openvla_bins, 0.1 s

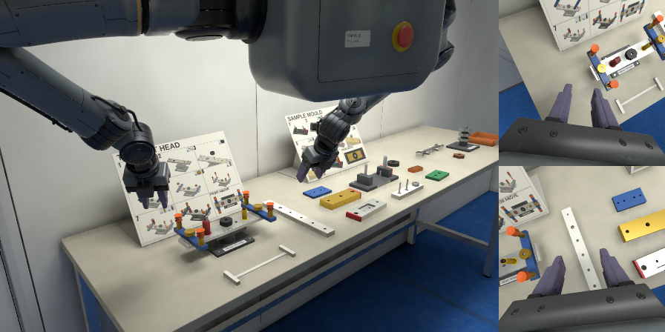R 191 29 1242, -23 64 73, 89 -17 42, 59. L -231 87 961, 0 64 77, 100 -4 3, 34. Base. Camera 618, -3 -94 -33

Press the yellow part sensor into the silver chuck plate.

done
